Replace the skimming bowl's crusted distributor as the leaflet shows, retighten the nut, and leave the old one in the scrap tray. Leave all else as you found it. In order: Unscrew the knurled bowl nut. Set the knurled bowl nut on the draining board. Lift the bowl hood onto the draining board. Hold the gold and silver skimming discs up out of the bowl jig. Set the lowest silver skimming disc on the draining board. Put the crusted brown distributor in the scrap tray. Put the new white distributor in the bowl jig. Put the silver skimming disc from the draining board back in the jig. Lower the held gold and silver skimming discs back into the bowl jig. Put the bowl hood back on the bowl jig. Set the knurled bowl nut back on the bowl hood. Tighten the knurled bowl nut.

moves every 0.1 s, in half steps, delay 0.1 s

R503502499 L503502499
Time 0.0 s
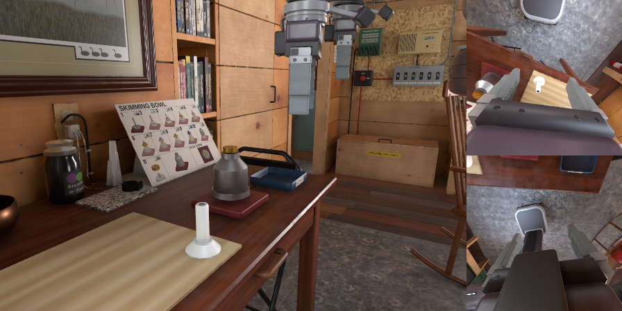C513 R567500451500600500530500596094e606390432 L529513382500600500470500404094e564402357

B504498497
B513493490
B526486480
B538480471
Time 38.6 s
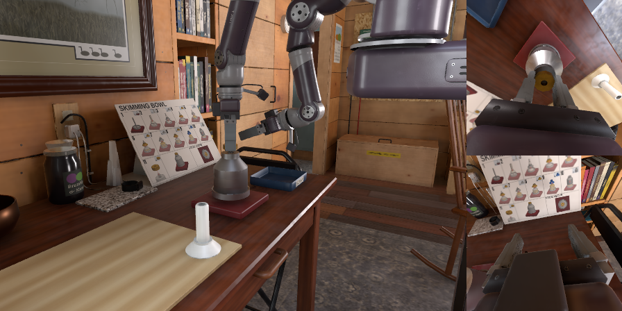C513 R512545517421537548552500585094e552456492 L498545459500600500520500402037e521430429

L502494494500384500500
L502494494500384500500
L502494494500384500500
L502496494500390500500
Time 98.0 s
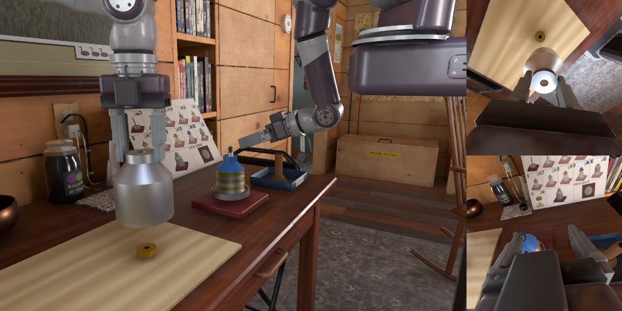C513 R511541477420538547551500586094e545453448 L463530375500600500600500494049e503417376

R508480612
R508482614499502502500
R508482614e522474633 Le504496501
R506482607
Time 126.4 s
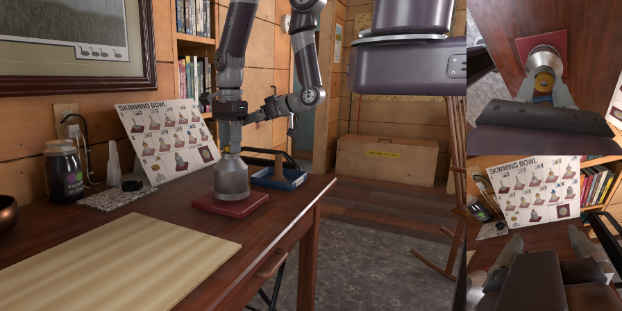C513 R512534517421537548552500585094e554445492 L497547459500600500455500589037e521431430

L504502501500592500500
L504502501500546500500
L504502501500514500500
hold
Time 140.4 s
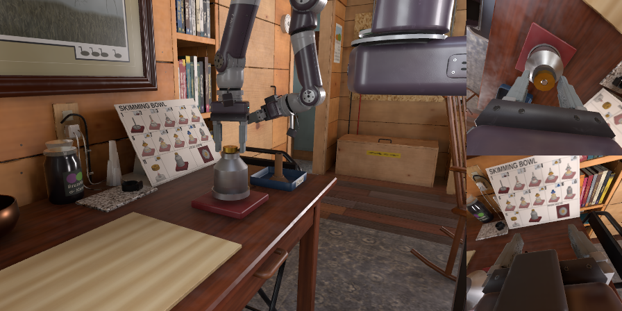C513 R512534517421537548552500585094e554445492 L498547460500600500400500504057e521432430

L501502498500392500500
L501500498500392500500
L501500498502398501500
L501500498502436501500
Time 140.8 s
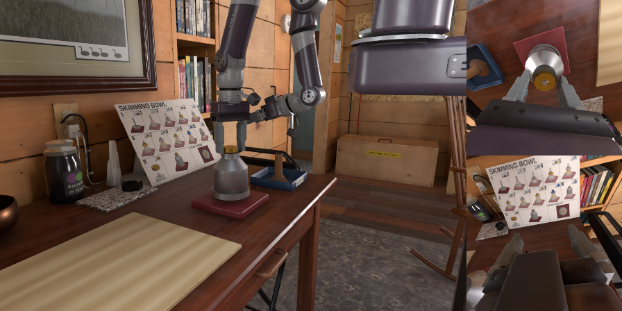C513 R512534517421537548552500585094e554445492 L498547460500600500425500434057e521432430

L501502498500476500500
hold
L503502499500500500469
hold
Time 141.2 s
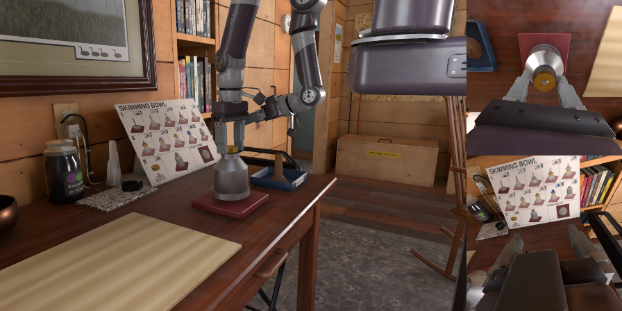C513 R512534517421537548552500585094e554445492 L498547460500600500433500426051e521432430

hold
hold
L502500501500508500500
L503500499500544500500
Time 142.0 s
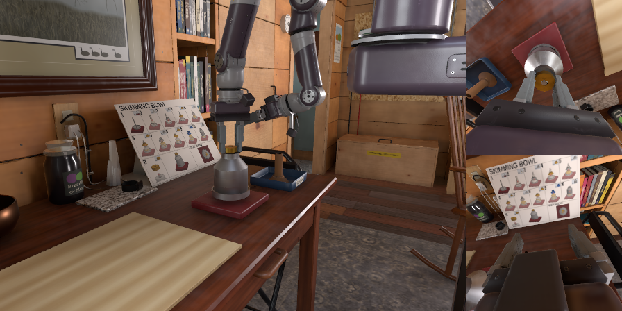C513 R512534517421537548552500585094e554445492 L498547459500600500401500485037e521432430

L502502501500612500500
L502502501500612500500
L502502501500610500500
L502502501500610500500
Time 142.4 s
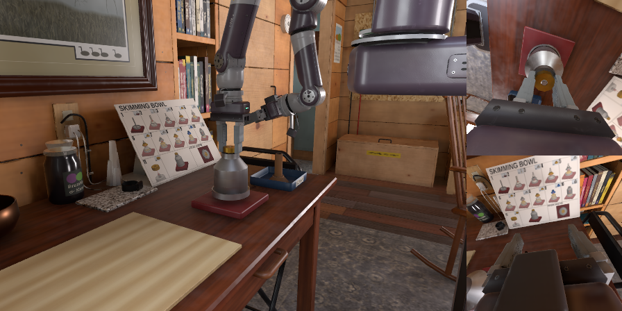C513 R512534517421537548552500585094e554445492 L498547459500600500421500561037e521432430

L502502501500610500500
L502502501500610500500
L502502501500604500500
L502502501500570500500
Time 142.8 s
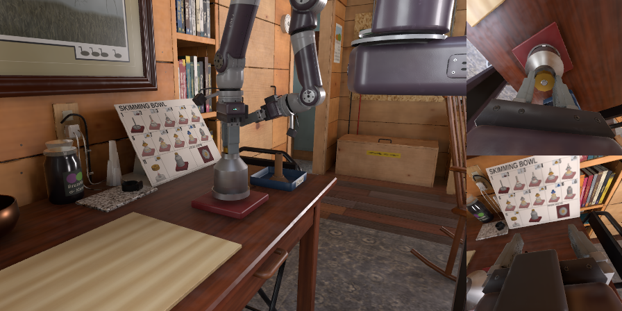C513 R512534517421537548552500585094e554445492 L498547459500600500484500599038e521432430

L500502500500532500500
L500502500
hold
L500502500500504500521
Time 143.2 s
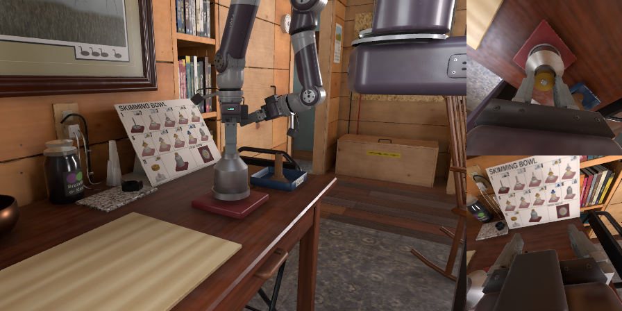C513 R512534517421537548552500585094e554445492 L498547459500600500496500600038e521432430

hold
hold
hold
L501500498
L501490498
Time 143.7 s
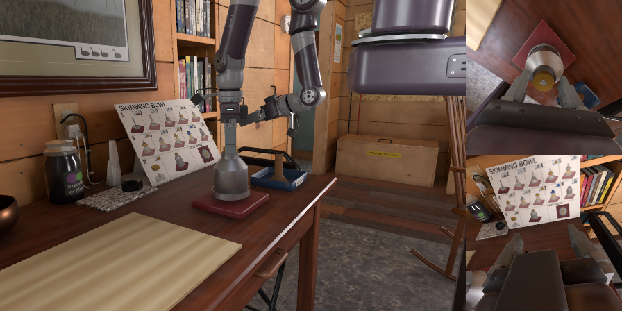C513 R512534517421537548552500585094e554445492 L498547460500600500498500600060e521432430

L501478498
L502456494
L504438484
L505426465
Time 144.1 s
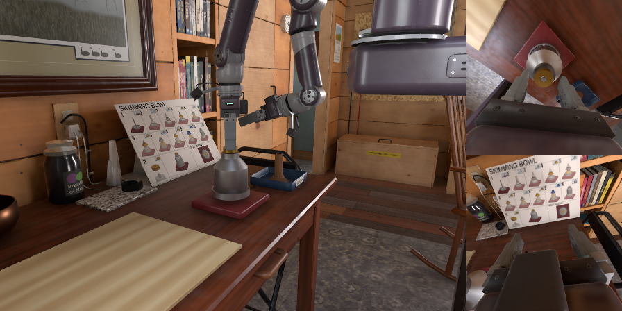C513 R512534517421537548552500585094e554445492 L498541459500600500498500600060e523425427

L506428446
L507438436
L508450439
L507468453
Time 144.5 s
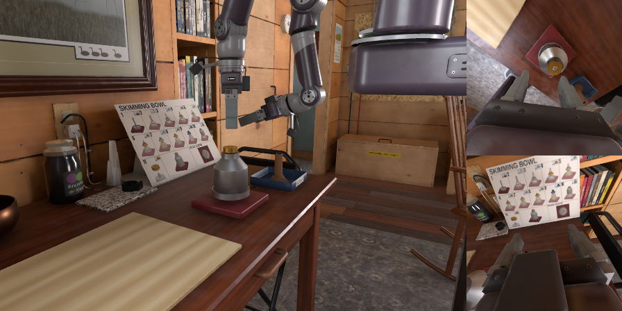C513 R512534517421537548552500586094e554445492 L499526449500600501498499600060e526412417

L504482472
L503494486
L502498494
hold
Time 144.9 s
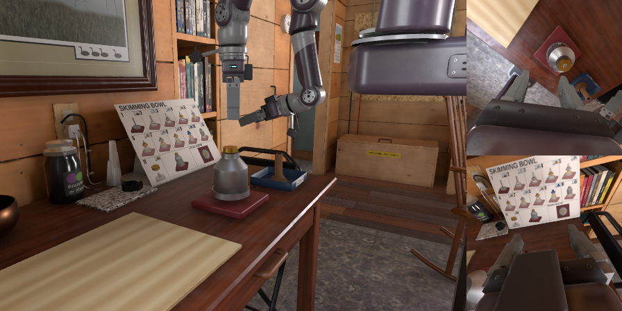C513 R512534517421537548552500585094e554445492 L500523444500600500498500600060e527409414

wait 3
L501502498
L501504496
hold
L501502498
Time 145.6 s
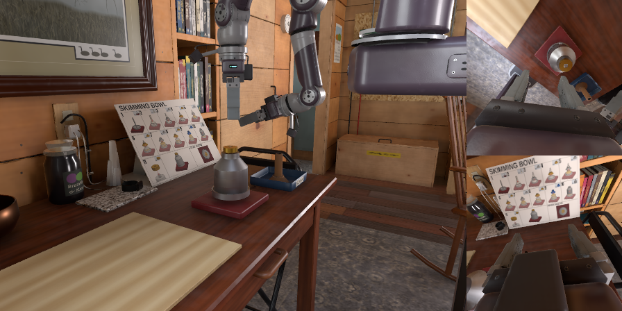C513 R512534517421537548552500585094e554445492 L500523443500600500498500600060e527409414

L501500498
hold
hold
hold
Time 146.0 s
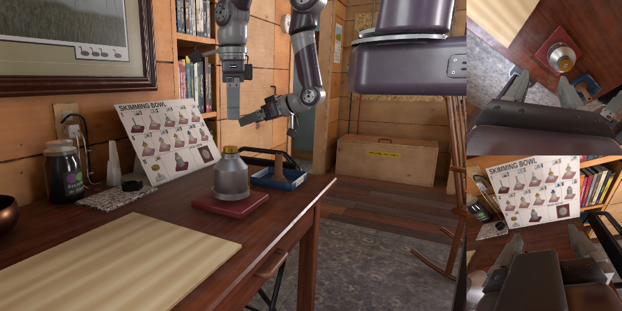C513 R512534517421537548552500585094e554445492 L500523443500600500498500600060e527409414

hold
hold
hold
hold
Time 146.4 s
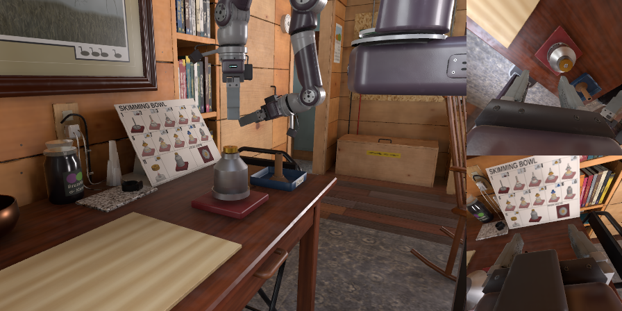C513 R512534517421537548552500585094e554445492 L500523443500600500498500600060e527409414

done
